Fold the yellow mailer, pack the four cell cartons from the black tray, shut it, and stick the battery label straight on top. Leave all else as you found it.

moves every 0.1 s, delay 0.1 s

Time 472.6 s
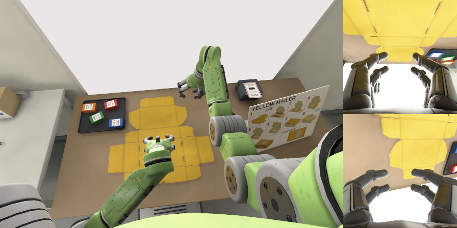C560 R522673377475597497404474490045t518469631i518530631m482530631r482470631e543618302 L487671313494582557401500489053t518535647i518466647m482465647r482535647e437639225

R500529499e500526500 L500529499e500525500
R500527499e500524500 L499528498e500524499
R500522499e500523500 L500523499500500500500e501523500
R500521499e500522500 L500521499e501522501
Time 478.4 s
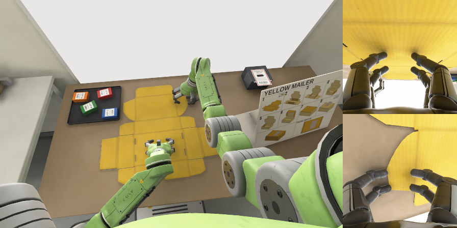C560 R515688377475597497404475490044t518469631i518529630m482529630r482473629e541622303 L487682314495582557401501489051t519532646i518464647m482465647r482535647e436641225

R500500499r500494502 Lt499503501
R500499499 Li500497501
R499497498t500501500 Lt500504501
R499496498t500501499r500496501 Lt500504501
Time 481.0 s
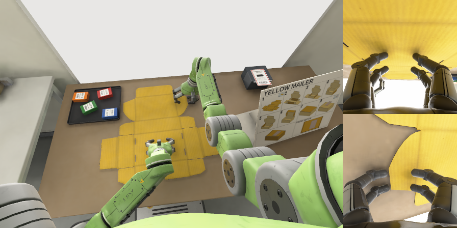C560 R516688378475597497404475488044t518470630i518530631m482530631r482469630e541622304 L488682314495582558401501490052t518535646i518467646m482465647r482535647e436641225

R496502499 Lt501504502
R495502499
R495502499 Lt502504502i500493502
R495502499r500501500 Li500493502
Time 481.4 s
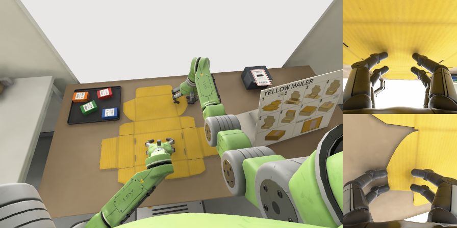C560 R514688378475597497404475488046t518468630i518530631m482530631r482469631e540622304 L487682314494582557401501489052t518534647i518466647m482465647r482535647e436641225

R494502499 Li500492502
R494501499
R495500499 Lt501504501
R496499498t500504500r500503500
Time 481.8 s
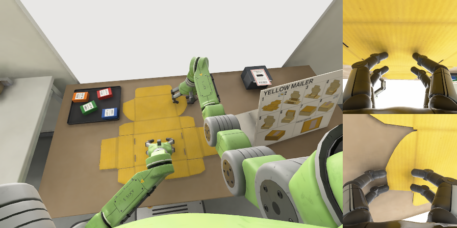C560 R513687378475597497404475488047t518467631i518530631m482530631r482468631e539621304 L487682314494582557401500489052t519535647i518467647m482465647r482535647e436641225

R496498498 Lt501504500
R496497498t500505499 Li500491501
R496497499t500506499r500504499 Lt501503500
R496496499t500507498
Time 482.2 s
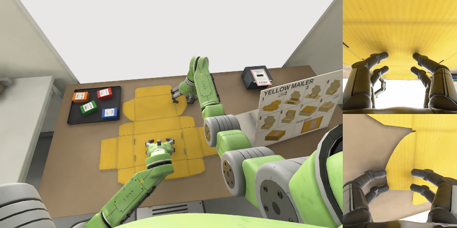C560 R513686378475597497404475488047t518467632i518530631m482530631r482468631e539621304 L487682314494582557401501489052t518535646i518467646m482465647r482535647e436641225

R496496499r500505499 Li500490502
R495497498t500507498
R494498498
R493498498t500507498 Lt501502502i500489502
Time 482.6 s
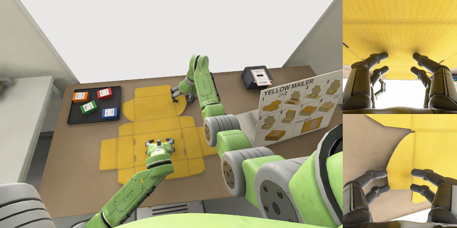C560 R512685377475597497404474488042t518472630i518530631m482530631r482471631e539621304 L487682314494582557401501489052t519535646i518467646m482465647r482535647e436641225

R495497500t500499500r500499500
R496497500t500496501
R497498500r500497500
hold
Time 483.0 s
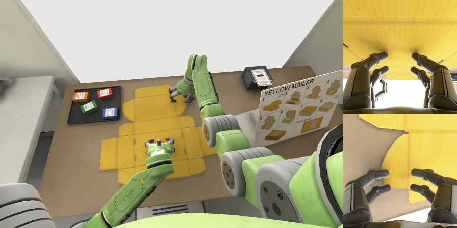C560 R511684377475597497404474488044t518471631i518530631m482530631r482471630e539621304 L487682314494582557401500489052t519534647i518466647m482465647r482535647e436641225

Rr500499500 Lt501504501
R500500500
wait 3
R500501501
Lt500504501
Li500489502
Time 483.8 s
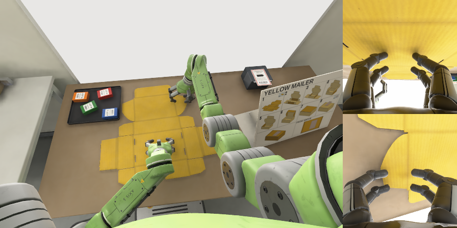C560 R510684377475597497404474488044t518470631i518530631m482530631r482470630e539621304 L487682314494582557401501489052t519534647i518466647m482465647r482535647e436641225

hold
hold
R506489491 L499506499
R512477482 L499499499
R514472477 L499492499
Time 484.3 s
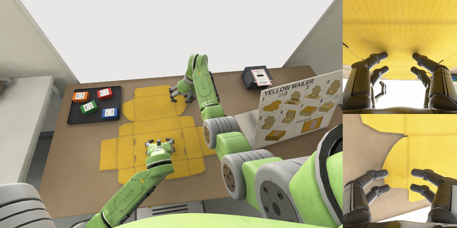C560 R512681375475597497404474488044t518470631i518530631m482530631r482470630e539622302 L487682313494582557401501489054t518535647i518465647m482465647r482535647e436641225

R513472476500499500500 L501487499500501500500t500497500i500499500m500503500r500497500
R512482471502493499500 L503490502496501496500t500495499i500508498m500505500r500495500
R511492465503488497500 L504496505491501491500t500494499m500505500r500495500
R511498460504485496500 L505500508488502489500t500494499i500511499m500505500r500495500
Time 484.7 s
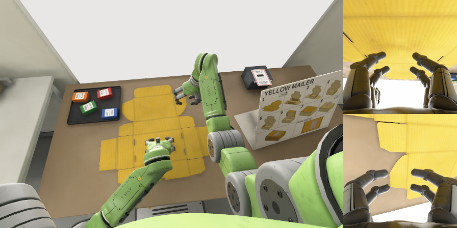C560 R517672364475597498405476482044t518470631i518530631m482530631r482470630e542625291 L488678314498585553401504490054t519534647i518463647m482469647r482532647e437641225

R511499459504484496500 L505501508487502489500t500492500i500512500m500505500r500495500
R511500460504484497500 L505501508488502489500t500493500i500512500m500505500r500495500
R511500462505484497500 L505501508488502489500t500494500i500511500m500507500r500493500
R511499462505484496500 L505502508488503489500t500495500i500505500m500505500r500495500
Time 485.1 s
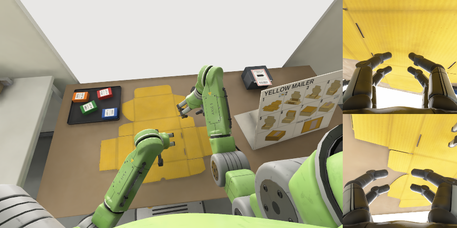C560 R523671346481598502411483457044t518470631i518530631m482530631r482470630e544630271 L491679317516592535403520491031t519524647i518477647m482475647r482525647e445642230

R510498461504484496500 L505501508488503489500t500493500i500505500m500507500r500493500
R511499461504484497500 L505500508488502489500t500490500i500505500m500510500r500490500
R512500462505484497500 L505501509487502489500t500495500i500505500m500505500r500495500
R511499462505484496500 L505501509487502489500t500495500i500505500m500505500r500495500
